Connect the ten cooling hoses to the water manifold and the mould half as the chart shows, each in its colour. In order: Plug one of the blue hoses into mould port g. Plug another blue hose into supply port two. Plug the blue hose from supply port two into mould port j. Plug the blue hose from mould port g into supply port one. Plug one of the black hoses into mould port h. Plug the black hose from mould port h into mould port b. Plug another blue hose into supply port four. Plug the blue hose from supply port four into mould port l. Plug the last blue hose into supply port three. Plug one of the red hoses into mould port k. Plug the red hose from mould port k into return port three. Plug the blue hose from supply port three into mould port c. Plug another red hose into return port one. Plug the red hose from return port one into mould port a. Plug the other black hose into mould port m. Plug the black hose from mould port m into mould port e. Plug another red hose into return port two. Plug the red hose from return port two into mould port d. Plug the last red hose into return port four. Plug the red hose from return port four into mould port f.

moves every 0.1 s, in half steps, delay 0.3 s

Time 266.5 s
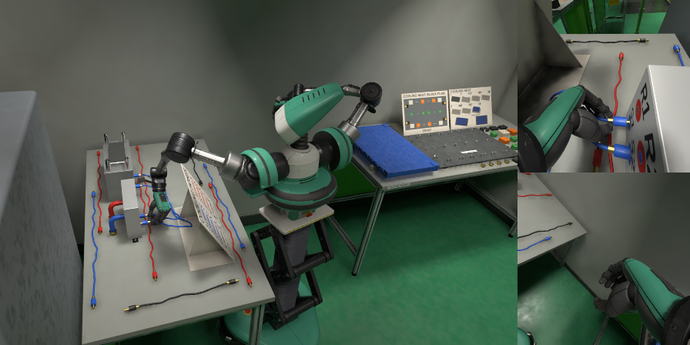C534 R545723697500600500445500583028t515525624i521568625m504568626r488569622l472571609e642664656 L404798576458587474429486569007t514471625i525449626m507448627r490460566l479461559e441693565

Lt502481494m499509495r500500497l500500497
Lr500500497
Lr500500497l501499498
Lr500500497l501499498
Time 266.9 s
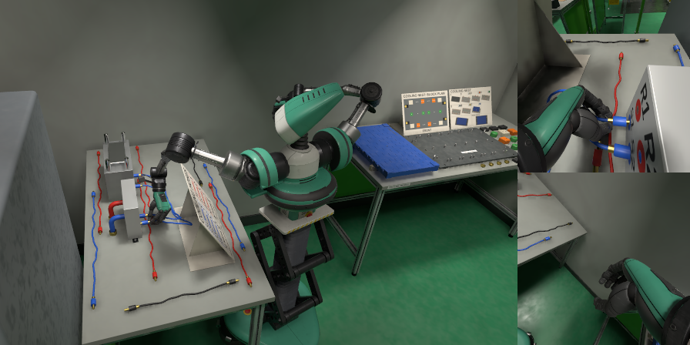C534 R545723697500600500445500583028t515525624i521568625m504568626r488569622l472571609e642664656 L404798576458587474429486569005t514468625i524449626m507449626r490460564l479461558e441693565

Lr500500497l500499498
L496500498
L488500494r500499497l500500498
L484500494
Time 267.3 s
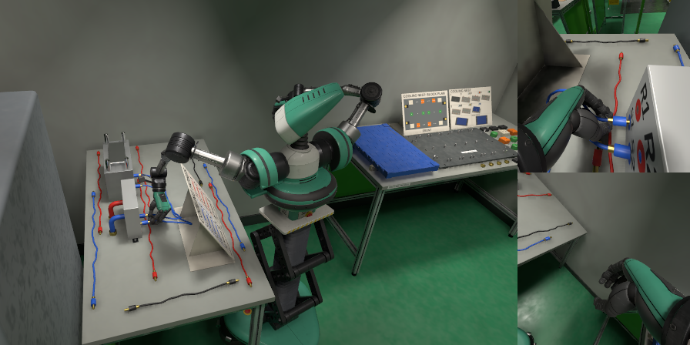C534 R545723697500600500445500583028t515525624i521568625m504568626r488569622l472571609e642664656 L404798576458587474429486569004t514468625i525450626m507449626r490460560l479459554e441693565

L480502494l500499498
L478502494
L476504492r499499499
L476502494
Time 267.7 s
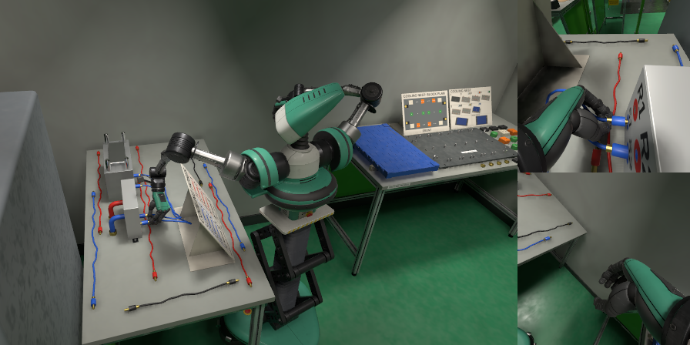C534 R546723697500600500445500583028t515525624i521568625m504568626r488569622l472571609e642664656 L403798576458587474429486569003t512467624i525449626m507449625r490459557l479459552e441693565

L478502498
L480498498t505485496i496510496r500498499l500500499
L486496496
L488498492
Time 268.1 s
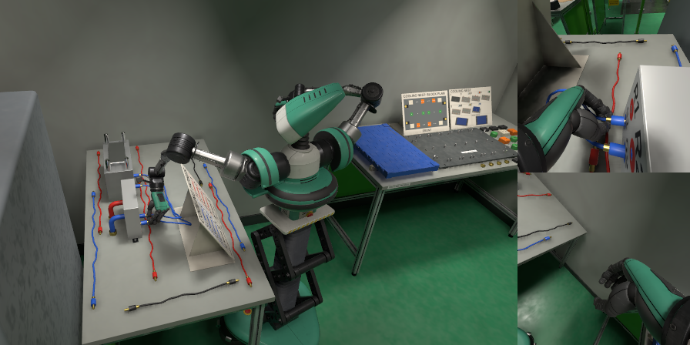C534 R546723697500600500445500583028t515525624i521568625m504568626r488569622l472571609e642664656 L401797575458587474428486568002t511465624i525448626m507449626r490459557l478458552e441694565

L490502492
L488504494
L488504498
hold
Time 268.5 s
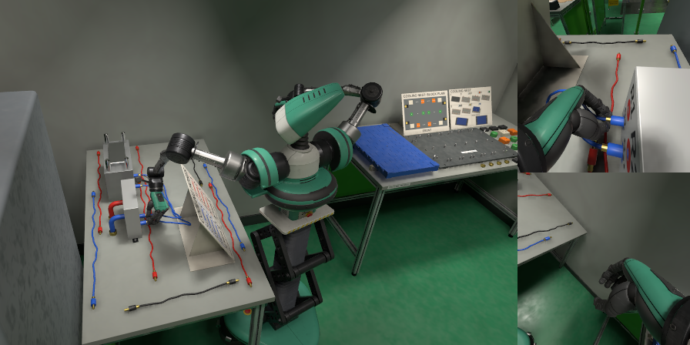C534 R546723697500600500445500583028t515525624i521568625m504568626r488569622l472571609e642664656 L401797575458587474429486569002t511465624i524448626m507449626r490457556l478458551e441693564

L486502498
hold
hold
L496502498
L504502500e500500490
